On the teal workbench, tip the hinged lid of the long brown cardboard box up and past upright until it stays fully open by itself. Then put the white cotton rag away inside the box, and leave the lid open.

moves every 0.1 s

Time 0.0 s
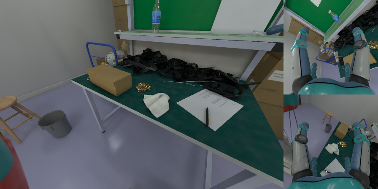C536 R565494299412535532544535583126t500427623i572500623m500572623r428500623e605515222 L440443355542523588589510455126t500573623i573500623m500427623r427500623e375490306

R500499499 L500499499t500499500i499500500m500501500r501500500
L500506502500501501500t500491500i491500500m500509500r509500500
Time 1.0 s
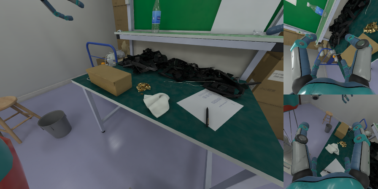C536 R565494299412535532544535583126t500427623i572500623m500572623r428500623e605515222 L439482368549533581575531442092t500555624i551500623m500449623r449500623e377515290

L498549511500506510500t500498500i498500500m500502500r502500500
L498549511500507509500t500493500i494500500m500506500r506500500
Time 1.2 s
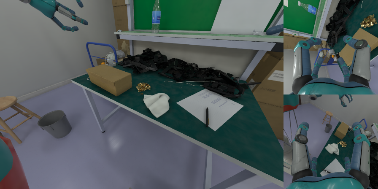C536 R565494299412535532544535583126t500427623i572500623m500572623r428500623e605515222 L439493371550537578570537438077t500549624i542500623m500458623r458500623e377517285

L497550511500507509500t500502499i511500500m500489500r489500500
L497549509500506510500
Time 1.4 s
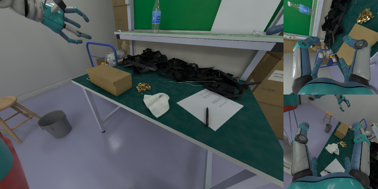C536 R565494299412535532544535583126t500427623i572500623m500572623r428500623e605515222 L439505373551541576564542435081t500549623i546500623m500454623r454500623e377520281

L497550508500506510500i507500500m500493500r493500500
L497550507500506509500
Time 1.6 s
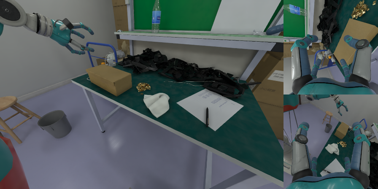C536 R565494299412535532544535583126t500427623i572500623m500572623r428500623e605515222 L438516375551544574557546432087t500551623i550500623m500450623r450500623e377521279

L497550506500506509500t500501500
L496549505500507510500
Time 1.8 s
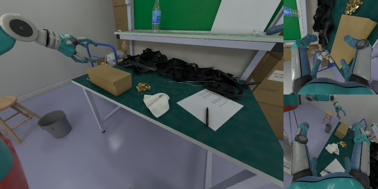C536 R565494299412535532544535583126t500427623i572500623m500572623r428500623e605515222 L438528376552548571551550430088t500551623i551500623m500449623r449500623e377522277

L496550505500507510500
L496549504500506510500
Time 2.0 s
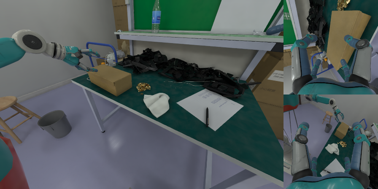C536 R565494299412535532544535583126t500427623i572500623m500572623r428500623e605515222 L437539378551552569543554427089t500551623i551500623m500449623r449500623e377522276

L496547503500506509500
L496539502500505508500
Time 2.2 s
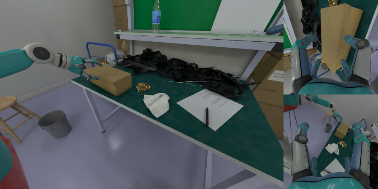C536 R565494299412535532544535583126t500427623i572500623m500572623r428500623e605515222 L436550378551555566536557426089t500551623i551500623m500449623r449500623e378523277

L497529501500504506500
L498516500500502503500
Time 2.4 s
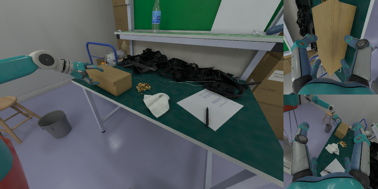C536 R565494299412535532544535583126t500427623i572500623m500572623r428500623e605515222 L435556378550557565532558425089t500551623i551500623m500449623r449500623e378523277

L499505500
hold
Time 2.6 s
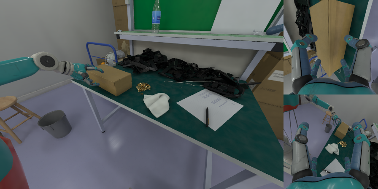C536 R565494299412535532544535583126t500427623i572500623m500572623r428500623e605515222 L435556379550557565532558425089t500551623i551500623m500449623r449500623e379524277

hold
hold
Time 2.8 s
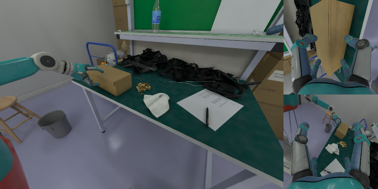C536 R565494299412535532544535583126t500427623i572500623m500572623r428500623e605515222 L435556379550557565532558425089t500551623i551500623m500449623r449500623e379524277

hold
hold
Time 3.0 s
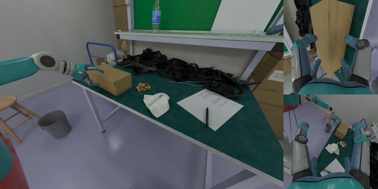C536 R565494299412535532544535583126t500427623i572500623m500572623r428500623e605515222 L435556379550557565532558425089t500551623i551500623m500449623r449500623e379524277

L500496499
hold
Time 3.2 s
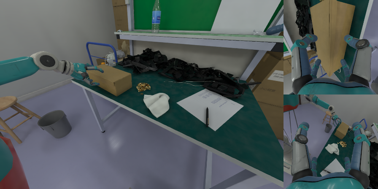C536 R565494299412535532544535583126t500427623i572500623m500572623r428500623e605515222 L435556378550557565532558425089t500551623i551500623m500449623r449500623e379524277

hold
hold
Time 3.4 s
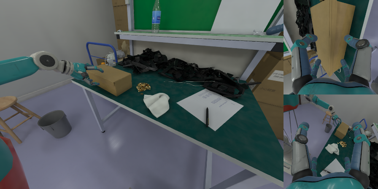C536 R565494299412535532544535583126t500427623i572500623m500572623r428500623e605515222 L435556378550557565532558425089t500551623i551500623m500449623r449500623e379523277

L504504509500501501500
L508509518
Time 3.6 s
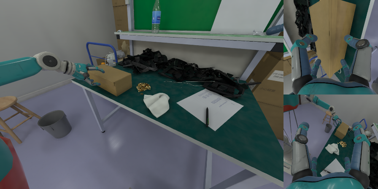C536 R565494299412535532544535583126t500427623i572500623m500572623r428500623e605515222 L437557381550557565531558425089t500551623i551500623m500449623r449500623e380524279

L510509520
L509507517
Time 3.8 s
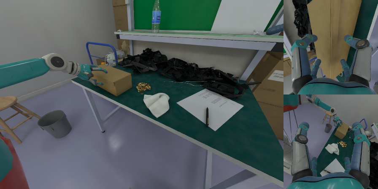C536 R565494299412535532544535583126t500427623i572500623m500572623r428500623e605515222 L439560385550557565531558425089t500551623i551500623m500449623r449500623e382525283

L507503513
L506500508
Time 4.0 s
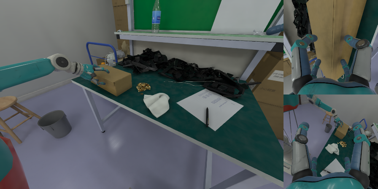C536 R565494299412535532544535583126t500427623i572500623m500572623r428500623e605515222 L440560388550557565531558425089t500551623i551500623m500449623r449500623e385525286

L504496505
L502492502
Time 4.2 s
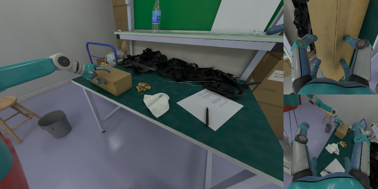C536 R565494299412535532544535583126t500427623i572500623m500572623r428500623e605515222 L441560389550558565531558425089t500551623i551500623m500449623r449500623e386525287

L500487500
L500483499
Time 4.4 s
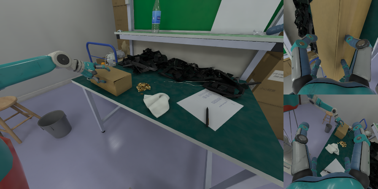C536 R565494299412535532544535583126t500427623i572500623m500572623r428500623e605515222 L441557389550557565531558425089t500552623i551500623m500449623r449500623e385525288

L500479499
L500475499501500499500
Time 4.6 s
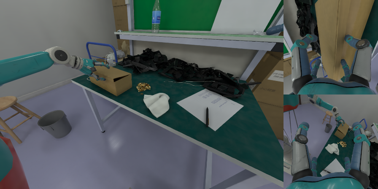C536 R565494299412535532544535583126t500427623i572500623m500572623r428500623e605515222 L441553389550557565531558425089t500552623i551500623m500449623r449500623e384524288

L501470501502500498500
L502465503504500497500
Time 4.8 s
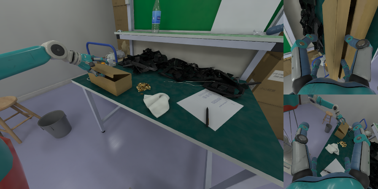C536 R565494299412535532544535583126t500427623i572500623m500572623r428500623e605515222 L442546389551555566532559426089t500552623i551500623m500449623r449500623e383522288

L505463505504500496500t500499501
L507463508504500496500
